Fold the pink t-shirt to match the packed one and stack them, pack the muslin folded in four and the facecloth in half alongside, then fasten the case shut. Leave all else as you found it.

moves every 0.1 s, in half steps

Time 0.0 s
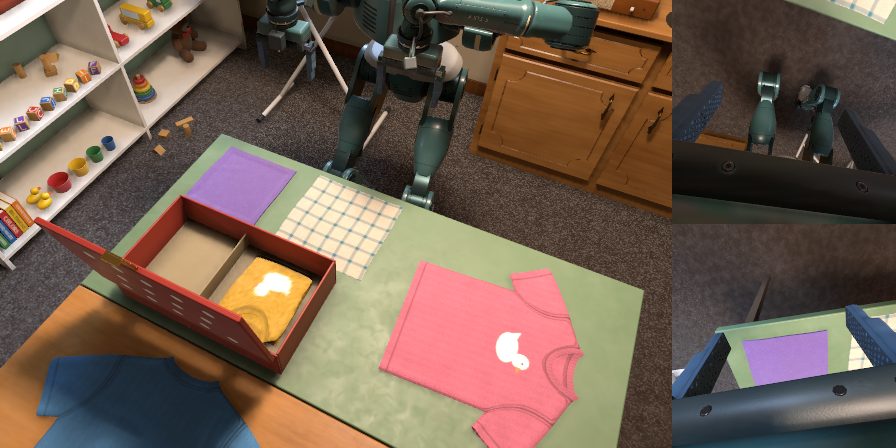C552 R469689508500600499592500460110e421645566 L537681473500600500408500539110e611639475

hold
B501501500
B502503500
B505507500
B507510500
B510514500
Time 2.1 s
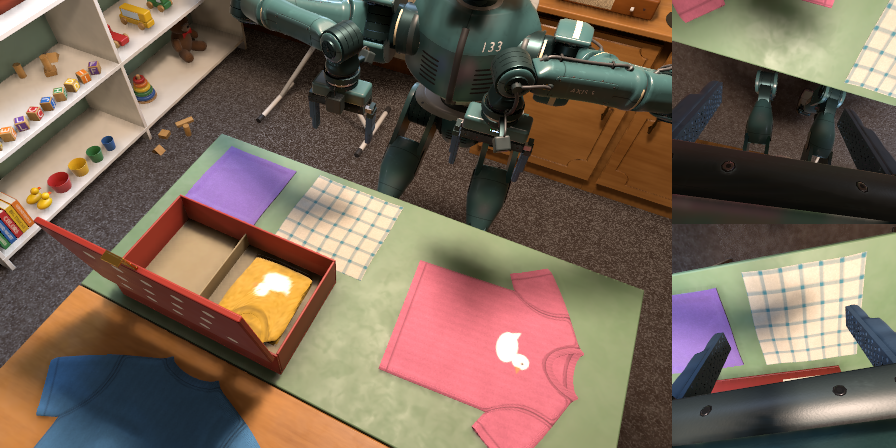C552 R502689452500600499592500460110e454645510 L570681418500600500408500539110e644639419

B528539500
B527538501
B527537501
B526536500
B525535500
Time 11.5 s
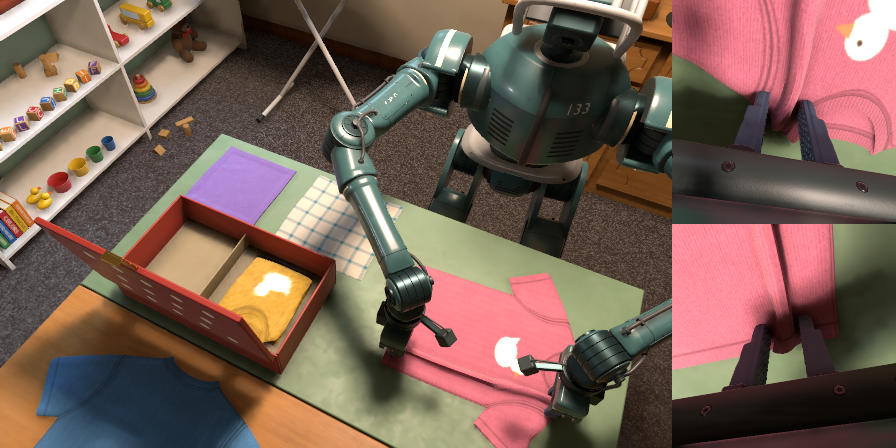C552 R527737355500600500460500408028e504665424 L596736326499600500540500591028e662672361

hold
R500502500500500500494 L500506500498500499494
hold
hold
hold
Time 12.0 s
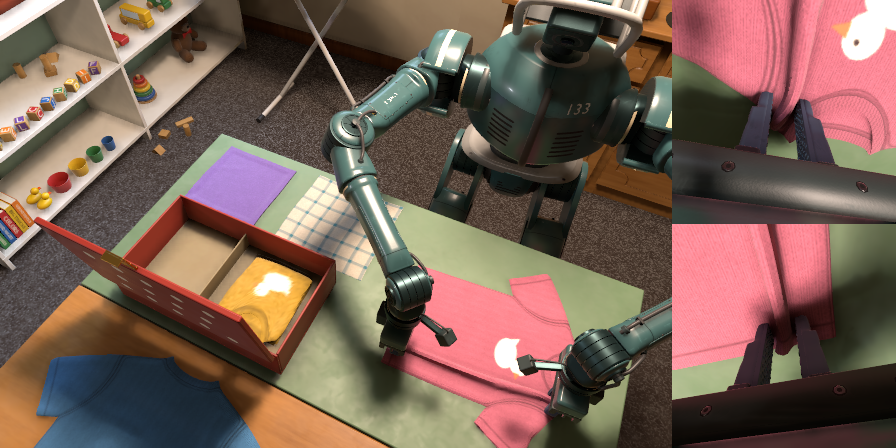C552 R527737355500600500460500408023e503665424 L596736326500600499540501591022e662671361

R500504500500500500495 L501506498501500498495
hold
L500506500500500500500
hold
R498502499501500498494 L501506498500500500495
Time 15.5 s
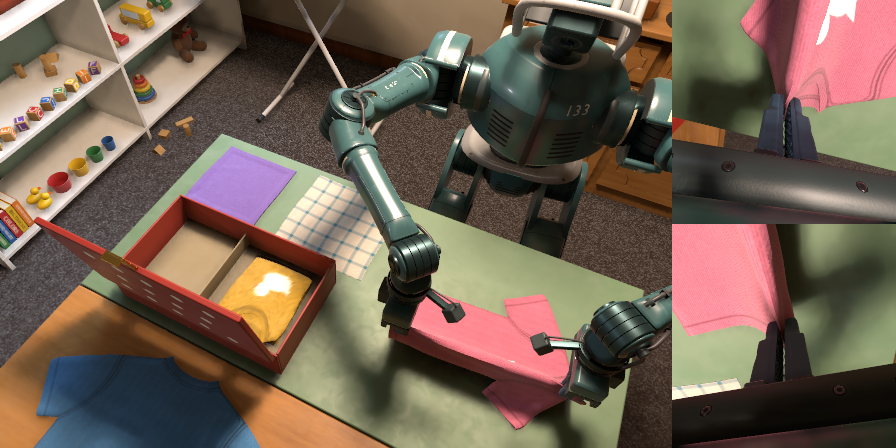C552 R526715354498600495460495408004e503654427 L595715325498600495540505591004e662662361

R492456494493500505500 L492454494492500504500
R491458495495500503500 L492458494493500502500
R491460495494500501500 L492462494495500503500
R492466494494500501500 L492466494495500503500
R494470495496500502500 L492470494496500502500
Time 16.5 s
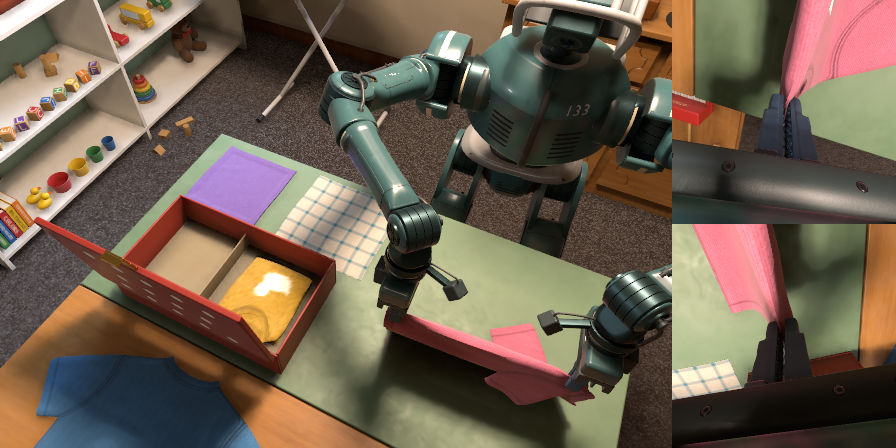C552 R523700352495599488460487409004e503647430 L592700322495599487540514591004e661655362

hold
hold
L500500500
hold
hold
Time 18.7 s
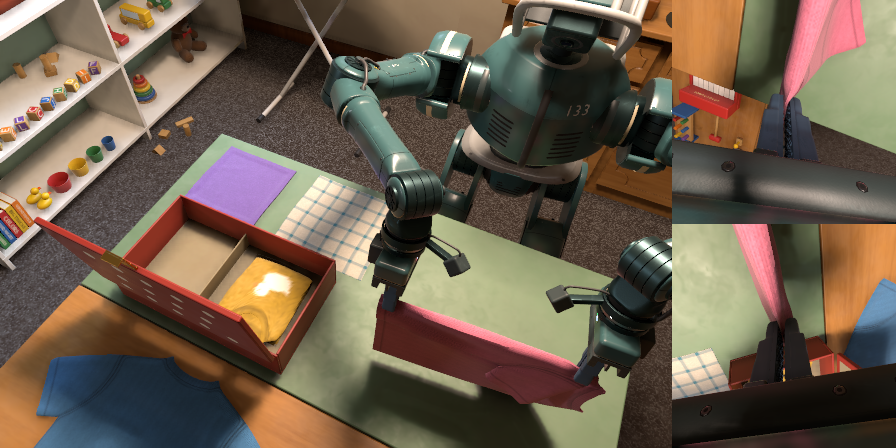C552 R519682347489597476462474411004e505640432 L587681318490596476539526588004e657648364

R487450484492500504500 L485452483492500504500e484476510
R485456483492500504500 L485454483492500504500e481474511
R485458483492502504500 L487458484492500504500
R487462484493500502500 L487462484493500502500
R488466486493500502500 L488466486495498503500
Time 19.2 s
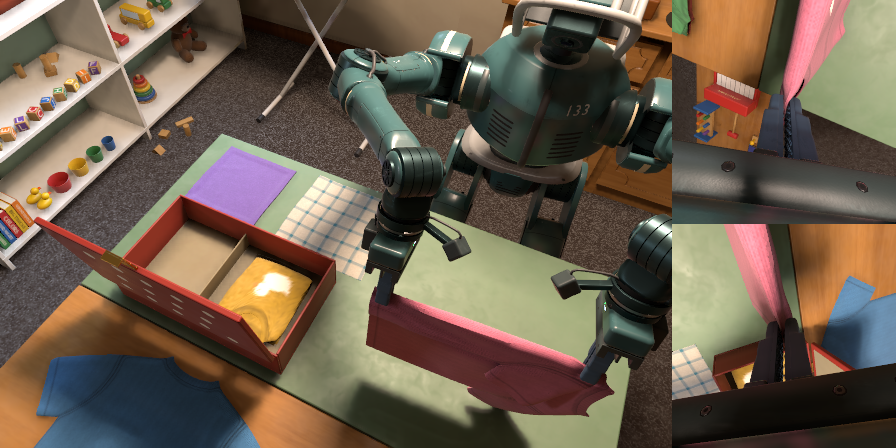C552 R515669343487594470462467414004e508636431 L584669313487594469538533586004e651642367

R490472487 L489472488495500503500
R493476489496500502500 L492476488
R493480492496500502500 L493480489496500502500
R493484492496500502500 L493484492
R495486493 L494486495497500500500
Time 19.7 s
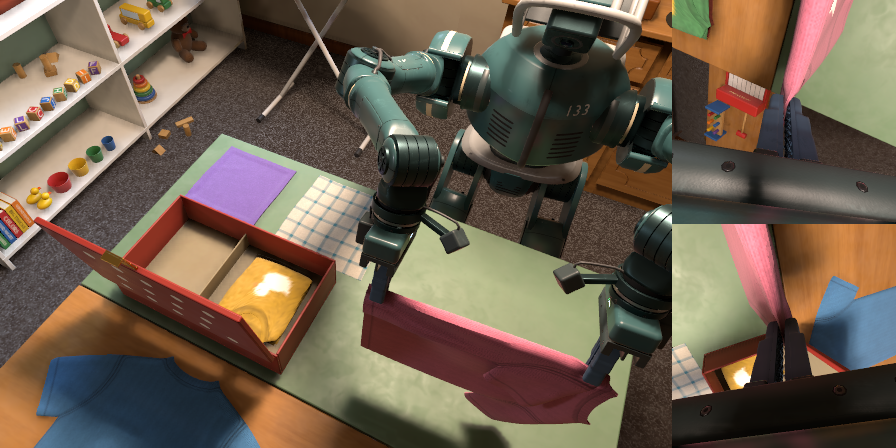C552 R513663340485593466462463415004e511635430 L581663311485593466538537585004e647640368

R498494496499500502500
R498498499
hold
L501500498
hold
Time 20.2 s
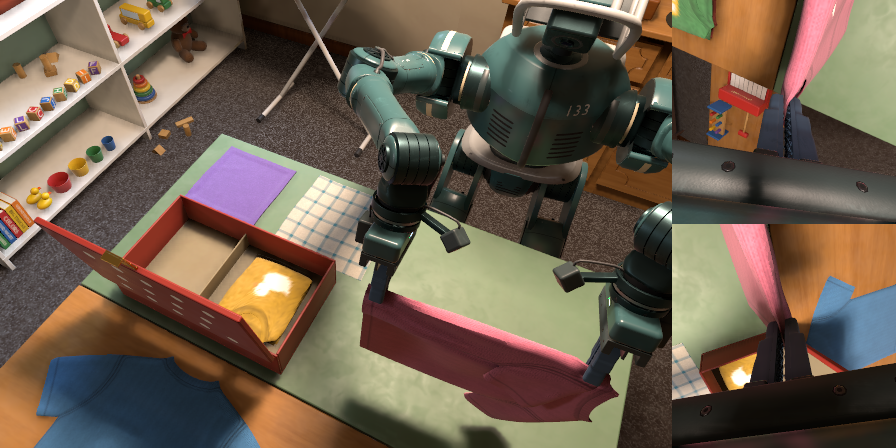C552 R512662340485593466463462415004e512635430 L581662310485593466538537585004e646639369

hold
hold
hold
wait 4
R502504501 L500506503
R502510504 L503510505
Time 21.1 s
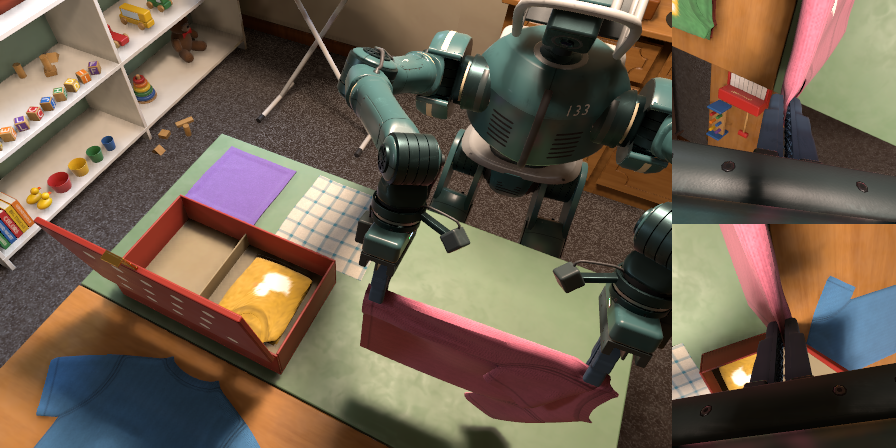C552 R512662340485593466463463415004e511635430 L581662310485593466538537585004e647640368

R502514507 L503512505
R502514507 L503512505
R502514507e491496508 L502514507
R504514508 L504514508
R505512509 L505514509
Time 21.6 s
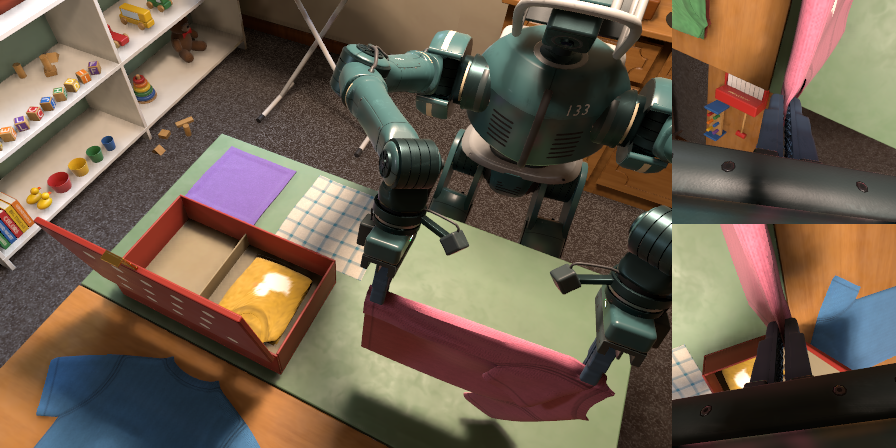C552 R513666342485593466463462415004e508635432 L582666312485593466538537585004e650641367

R504514511 L504516511
R504516511 L504516511
R506516512 L506516512
R506518515 L507518516499500502500
R506518518 L509518517
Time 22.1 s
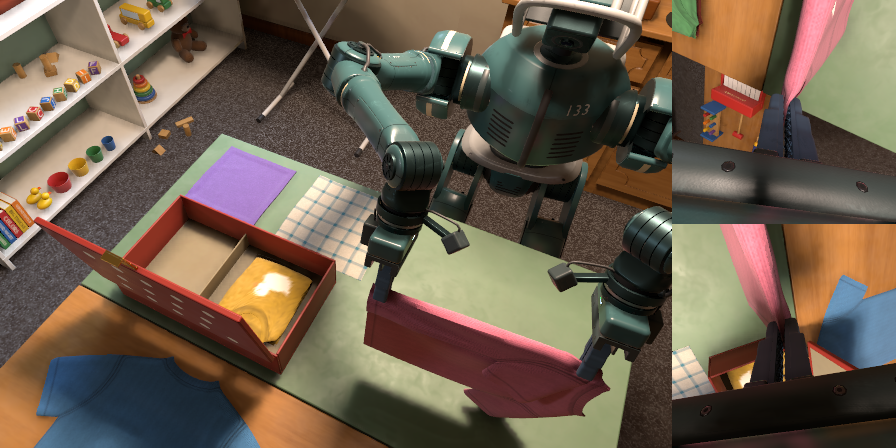C552 R515671345485593466463462415004e504635435 L583671316485592465537538585004e656643366

R508518519497500500500 L509518520e526500500
R508518522 L509518520
R510520526 L511518524497500500500
R512522527499500502500 L512522527
R513522528 L513524528
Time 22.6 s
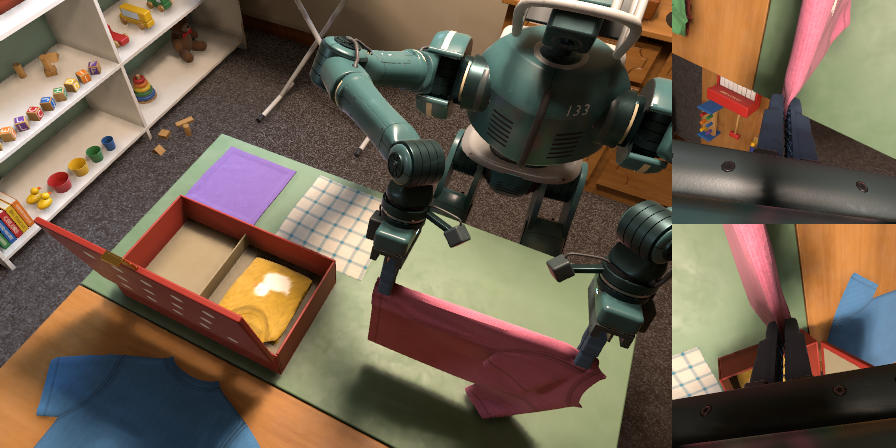C552 R517676351484592464463461416004e499636441 L586676322484592464537540584004e663644366

R513522528499500502500 L513524528499500502500
R512526530 L515526530
R513528531497500500500 L515528532
R513530531 L513532531498500499500
R512532533 L513532531
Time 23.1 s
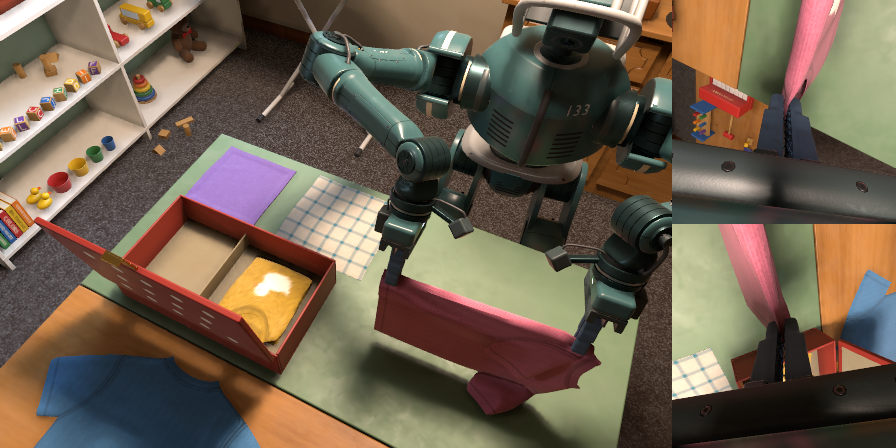C552 R521683359484591462463459417004e494637446 L589683330484591462537541583004e670647366

R515536532499500502500 L515534532499500502500
R515536532e489500517 L515534532
R514536534 L517536534
R514536534 L517536534e522504505
R515540535500500500500 L515538535497500500500e522506505
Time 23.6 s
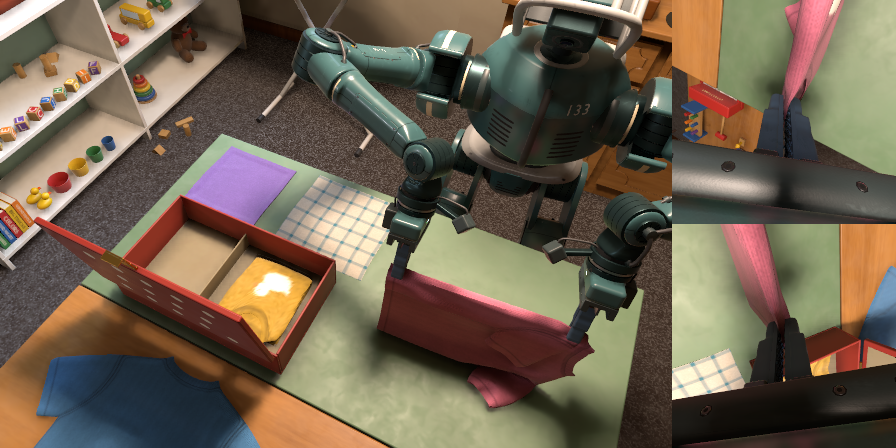C552 R525693369483591462464458417004e491639451 L594693339483591462537542583004e677650366

R515538532497500500500 L517538534
R514538534 L517540534
R514538534499500502500 L515538532
R515538532 L514538534
R515538532 L515538535499500502500
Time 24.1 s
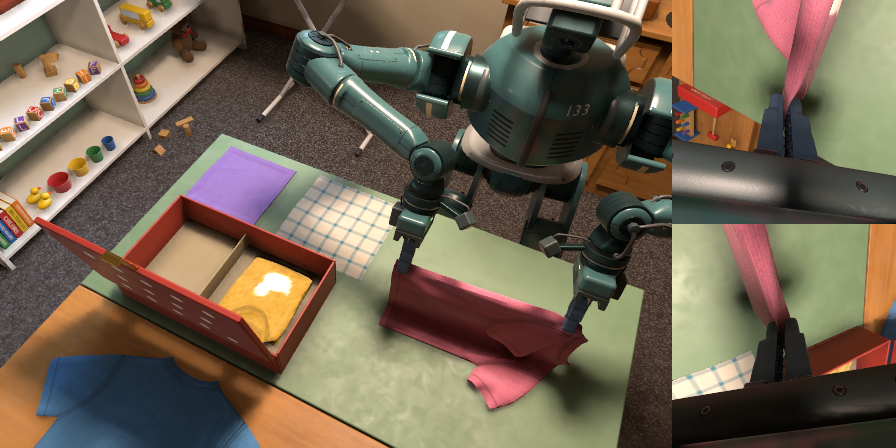C552 R529704378483590460464456417004e488642454 L598703348483590460536543583004e682654367

R514538534 L515538532
R514538534 L513538531
R513536531 L515536530
R512534527e498504499 L515536530
R512534527 L513534528
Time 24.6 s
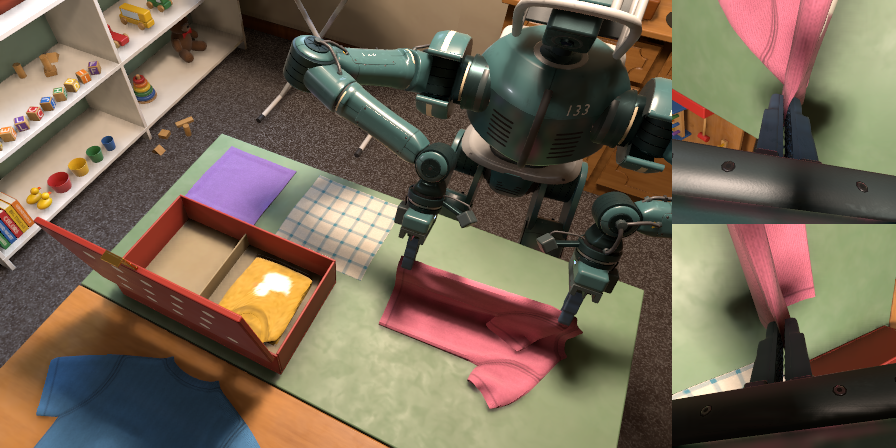C552 R533714386483590460464457417004e486645454 L601714357482590460536544582004e685659367

R512534527499500502500 L512534527
R512534527 L511532524
R510530526 L513530526
R510526523 L511528524
R510526523 L510526523e497502500
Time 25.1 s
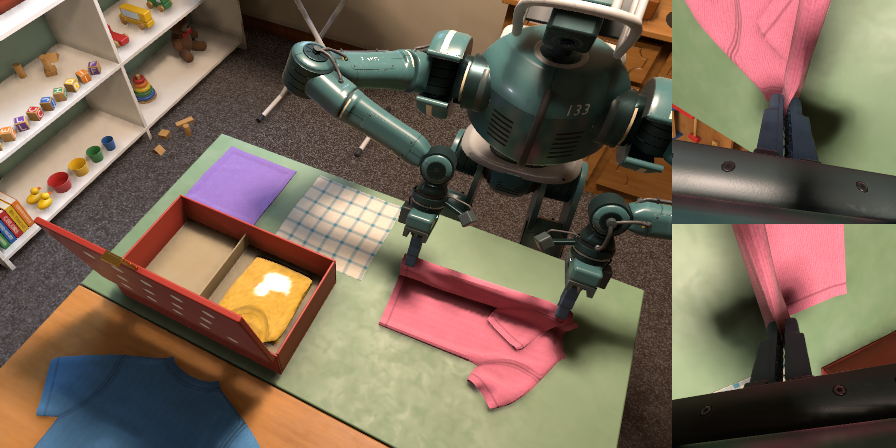C552 R536722393482590460464456418004e485648453 L604722364482590460536544582004e686663366

R510524523 L511524522e500506500
R509522520 L509520520e501512498
R509518520 L509520520e498510499
R508518519 L509518520
R506516518 L509514517501500498500
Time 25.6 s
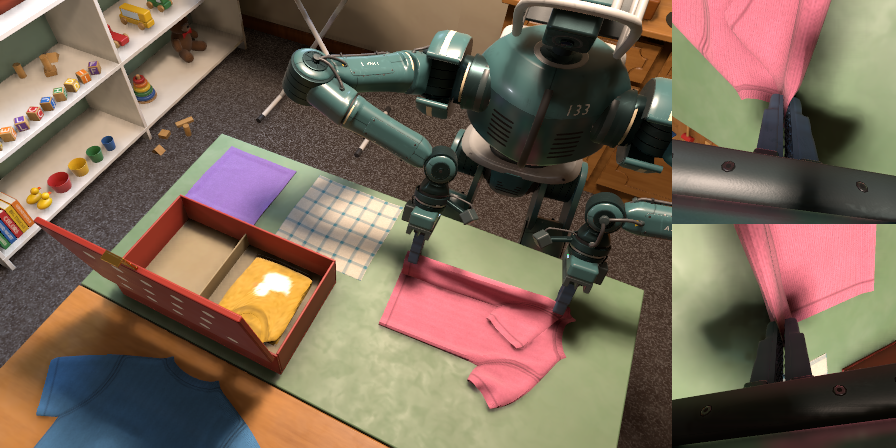C552 R538728399483590460464456418004e485650452 L607728369482590460536544582004e686664366

R507514516 L507514516
R506512515501500498500 L506514515
R506512515 L506512515
R506512515 L507510513
R506510512 L506510512
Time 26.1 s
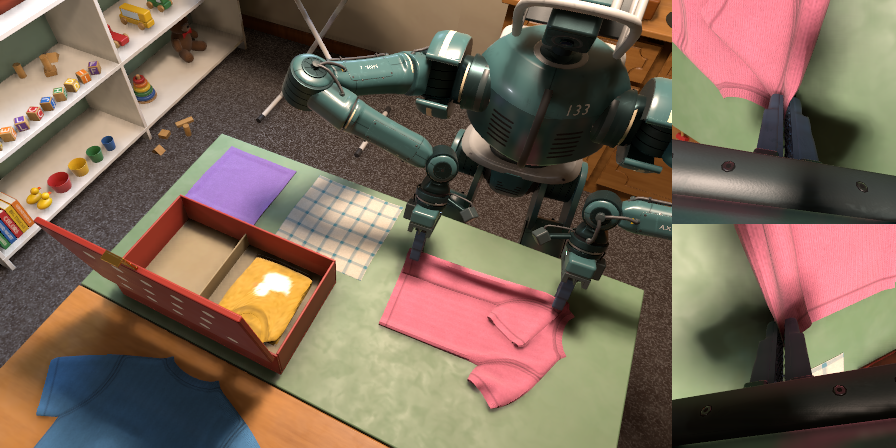C552 R540731403483590461464457417004e485653451 L609731373483590460536543582004e686667366

R504508511 L506510512501500498500
R504508511502500501500 L506510512
R504508511 L505508509
R505508509e503498493 L504508508
R502506507
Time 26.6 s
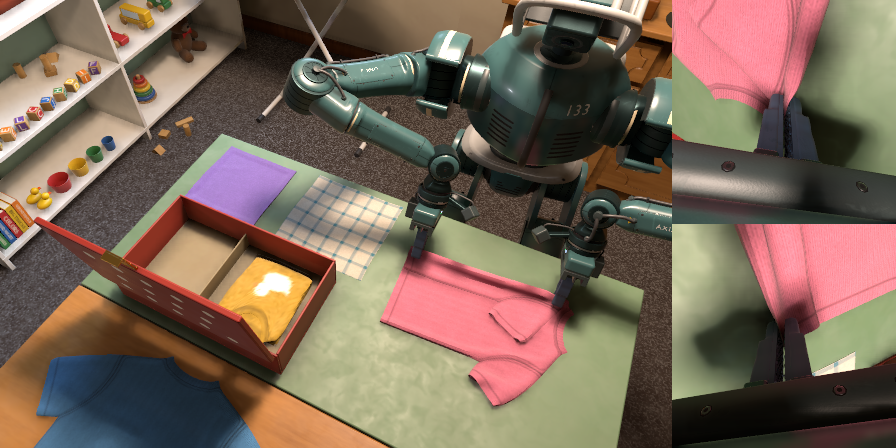C552 R541734406483591461464458417004e486654449 L610734376483590461537543583004e685668366

hold
R500500500
hold
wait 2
R500500503504500498510 L502500501504500498510
R502498504505500497507 L503498505507500498507
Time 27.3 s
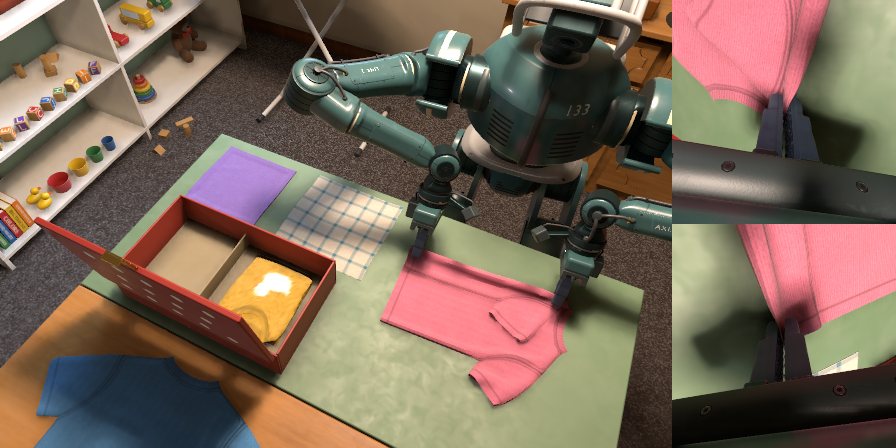C552 R542734406483591462464459416008e486653449 L610734376484591462537541583009e685668366

R502498504505500497500 L503498505507500498500
R503498505507500498505 L502500507507500498504
R503498505508500496500 L502500507508500496500
R503498505508500496508 L502498507508500496513
R502498507508500496500 L502496507507500498500
